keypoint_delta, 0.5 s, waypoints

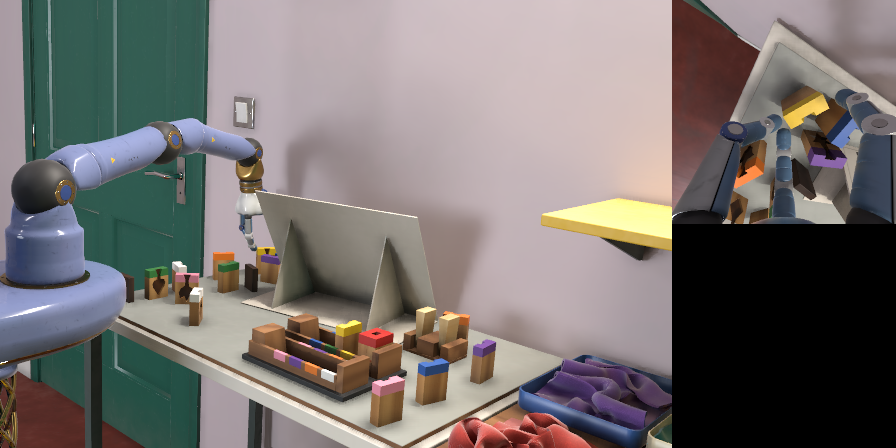R -189 483 2021, 9 99 10, 73 0 -68, 46, tips 0 -11 147, 61 35 147, -10 6 146. Base. Camera 574, 1 20 98, 100 -6 0

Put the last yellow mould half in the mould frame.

R503512501503501497496501503t500499500i500500500m500500500
